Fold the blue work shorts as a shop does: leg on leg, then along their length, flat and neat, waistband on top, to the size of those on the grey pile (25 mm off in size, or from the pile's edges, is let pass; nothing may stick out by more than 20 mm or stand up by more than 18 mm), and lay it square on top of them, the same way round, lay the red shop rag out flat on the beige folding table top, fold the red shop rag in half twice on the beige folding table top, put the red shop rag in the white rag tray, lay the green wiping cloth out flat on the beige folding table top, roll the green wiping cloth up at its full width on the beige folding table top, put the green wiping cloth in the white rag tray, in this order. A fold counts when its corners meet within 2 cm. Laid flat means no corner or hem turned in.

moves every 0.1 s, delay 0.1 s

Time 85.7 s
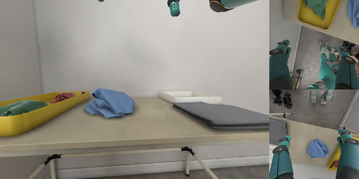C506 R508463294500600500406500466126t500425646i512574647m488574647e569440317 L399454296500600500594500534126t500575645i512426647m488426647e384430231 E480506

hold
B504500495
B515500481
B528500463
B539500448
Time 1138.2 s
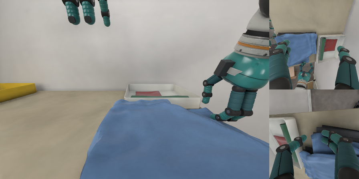C514 R555523315499592540500540408040t500470645i512528647m488528647e623441275 L481470310500595531500469595126t500575645i512426647m488426646e407414282 E500514

R504502500
R504502501
R504502501
R504502501m500506501
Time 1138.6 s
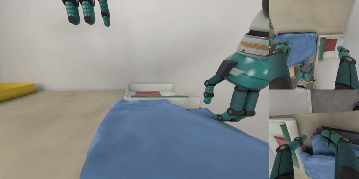C514 R557523315499592540500540408040t500470645i512528647m488528647e623441273 L481470310500595531500469595126t500575645i512426647m488426646e407414282 E500514

R504501501
R503501500
R502501500m500506501
hold
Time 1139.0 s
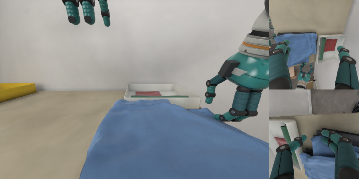C514 R558523315499592540500540408041t500470645i512528647m488528647e624441272 L481470310500595531500469595126t500575645i512426647m488426646e407414282 E500514

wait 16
Rm500505500
hold
hold
hold
R500500500m500504501
R500499500
R500498501
R501497501m500503501
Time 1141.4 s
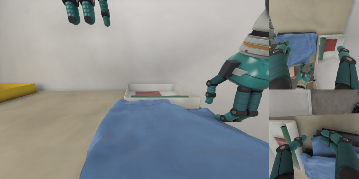C514 R558523315499592540500540408041t500470645i512528647m488529646e624441272 L481470310500595531500469595126t500575645i512426647m488426646e407414282 E500514

R500496500m500502501
R499494499m500499500
R500491499m500497500
R501487500m500496499
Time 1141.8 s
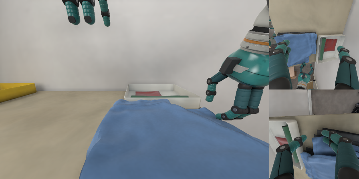C514 R558521315499592540501540408043t500470645i512528647m488532647e625440271 L481470310500595531500469595126t500575645i512426647m488426646e407414282 E500514

R500481500
R499476500
R500472500
R500469500
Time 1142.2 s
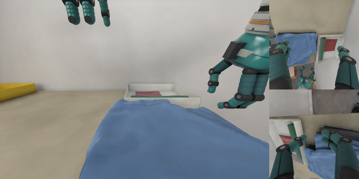C514 R558513315499591540501540409041t500470645i512528647m488528646e626438268 L481470310500595531500469595126t500575645i512426647m488426646e407414282 E500514

R500465500
R499463500e501487489
R499468500
R500475500500500500500
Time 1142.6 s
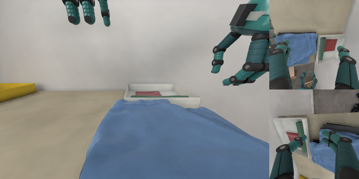C514 R558498315499591540501540409041t500470645i512528647m488528646e626433263 L481470310500595531500469595126t500575645i512426647m488426646e407414282 E500514

R500485500
hold
hold
hold
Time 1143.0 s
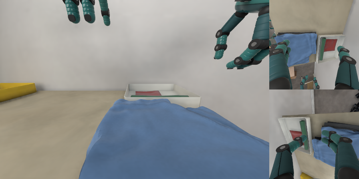C514 R558490315499591540501540409041t500470645i512528647m488528646e627431262 L481470310500595531500469595126t500575645i512426647m488426646e407414282 E500514

R497497503t500492500i500508500m500508500 L494506496499500500500
R493493507501500500500t500484500i500516500m500516500 L488514492497500500500
R489489510t500476500i500524500m500524500 L483521489496500500500
R488488512501500500500t500476500i500527500m500527500 L480525487495500500500
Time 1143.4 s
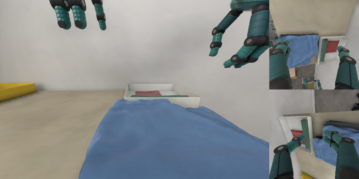C514 R556488317499591541501541409060t500461646i512538647m488538647e625430263 L478474308500596528499472596126t500575645i512426647m488426646e405415281 E500514

R487488513502500500500t500472500i500528500m500528500 L479527486495499500500e481510494
R486490514t500478501i500522500m500523500 L481528487495499500500
R485493514502500500500t500486500i500515499m500515499 L485528488494500500500
R485497515t500494499 L489529489494500500500
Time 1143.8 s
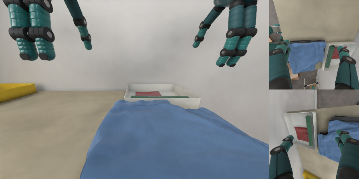C514 R549490315500590543499543410123t500430646i512570647m488570647e619433261 L469493295500598521500479598126t500575645i512426647m488426646e395427274 E500514

R485498517t500496499 L491529489495500500500
R485499517501500500500t500497499m500501500 L493529490495500500500
R484500517502500500500 L495529491495500500500e499510505
R483500518 L496529491495500500500
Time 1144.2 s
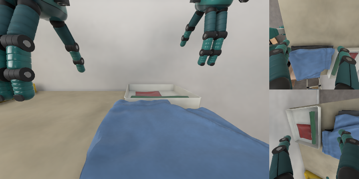C514 R542489322500590544499544410126t500425645i512574647m488574646e612431268 L465506290500599513500487599126t500575645i512426647m488426646e392433275 E500514

R483500519501500500500 L496529492495500500500
R483500520502499500500 L495530494495500500500
R482500521 L496530495495500500500
R482501522 L498528494495500500500
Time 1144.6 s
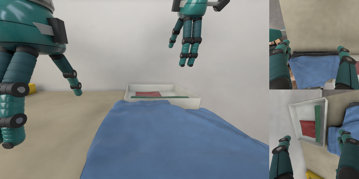C514 R535489331500589546500546411126t500425645i512574647m488574646e604431275 L463520287500600505500495600126t500575645i512426647m488426646e391440278 E500514

R485501518501500500500e482498511 L499523496496500500500
R489500513 L499517498497500500500e504507505
R494499506 L500509499
hold
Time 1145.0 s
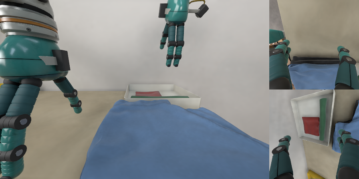C514 R529489338500588547500547412126t500425645i512574647m488574647e597430280 L462528285499600500500500600126t500575645i512426647m488426646e392445281 E500514

L500501499
hold
Rt500505500i500496500m500496500
R500500499500497499500t500513500i500488500m500488500
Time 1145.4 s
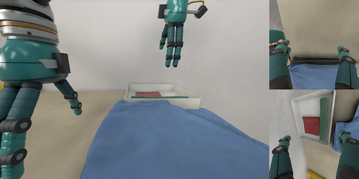C514 R529490338500588547500547412126t500425645i512573647m488574647e596430280 L463529285500600500500500600126t500575645i512426647m488426646e392445281 E500514

R500500497499493498500i500488500m500488500
R500501494498490496500t500510500i500489500m500489500
R500501492497487495500t500507500i500489500m500489500
R500501491497486495500t500506500i500489500m500489500
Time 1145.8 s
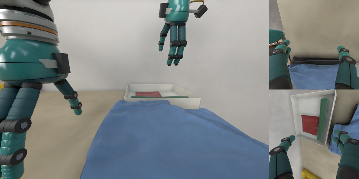C514 R528490336498589545513545411104t500439646i512560647m488560647e597430280 L463529285500600500500500600126t500575645i512426647m488426646e392445281 E500514

R501502490497486495500t500505500i500489500m500489500
R501503488497486494500t500506500i500489500m500489500
R500504487498486494500t500507500i500488500m500489500
R500504486497487495500t500508500i500488500m500489500
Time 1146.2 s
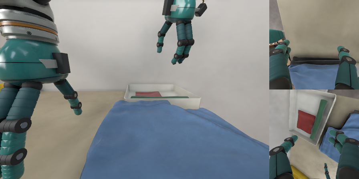C514 R529491331497591540535539415084t500445646i512547647m488547647e599431279 L463529285500600500500500600126t500575645i512426647m488426646e392445281 E500514

R500504486497487495500t500509500i500488500m500488500
R500505485497486495500t500509500i500488500m500488500
R500505484497486494500t500509500i500488500m500488500
R500506484497486494500t500508500i500488500m500488500
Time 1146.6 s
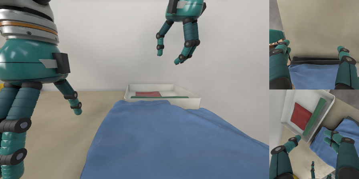C514 R529493325496593536555532423060t500456646i512533647m488534647e601431278 L463529285500600500500500600126t500575645i512426647m488426646e392445281 E500514

R499507484497486495500t500511500i500487500m500487500e501498497
R500508483497486495500t500512500i500494500m500493500
R500507481497486494500t500512500i500494500m500494500
R500507481497487495500t500513500m500496500
